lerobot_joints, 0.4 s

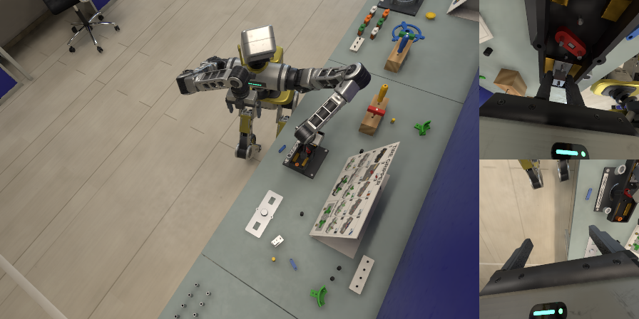R joints 122 3 -71 75 -61 115 -95, 339 36 304, 0 0 -100, 0 100 0, 110. L joints -25 133 20 117 -47 94 20, 273 319 104, -51 14 -85, -26 -97 0, 26. Torso joints 302. Base. Camera 1030 374 1316, -41 -25 -88, -30 94 -13
{"right_j1.pos": 122.3, "right_j2.pos": 2.8, "right_j3.pos": -70.8, "right_j4.pos": 75.4, "right_j5.pos": -60.9, "right_j6.pos": 115.3, "right_j7.pos": -95.1, "right_grip.pos": 100, "left_j1.pos": -25.2, "left_j2.pos": 133.3, "left_j3.pos": 20.1, "left_j4.pos": 116.6, "left_j5.pos": -46.9, "left_j6.pos": 94.3, "left_j7.pos": 19.7, "left_grip.pos": 23, "t1.pos": 301.9, "forward.pos": 0.0, "left.pos": 0.0, "turn_left.pos": 0.0}

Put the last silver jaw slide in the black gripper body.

{"right_j1.pos": 122.3, "right_j2.pos": 2.8, "right_j3.pos": -70.7, "right_j4.pos": 75.4, "right_j5.pos": -60.9, "right_j6.pos": 115.3, "right_j7.pos": -95.1, "right_grip.pos": 100, "left_j1.pos": -24.1, "left_j2.pos": 133.4, "left_j3.pos": 20.3, "left_j4.pos": 116.2, "left_j5.pos": -46.1, "left_j6.pos": 95.5, "left_j7.pos": 19.3, "left_grip.pos": 23, "t1.pos": 302.0, "forward.pos": -0.1, "left.pos": 0.0, "turn_left.pos": 0.0}
